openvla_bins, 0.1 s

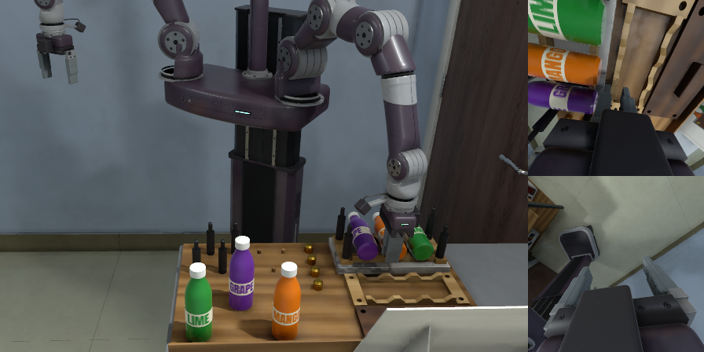R -601 -293 1521, -4 90 44, -89 -23 40, 94. L 286 175 1168, -4 89 44, 7 45 -89, 20. Base. Camera 752, 4 -90 -44

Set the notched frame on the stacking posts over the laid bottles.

128 128 128 128 128 128 255 128 136 131 128 128 128 53 128 128 128
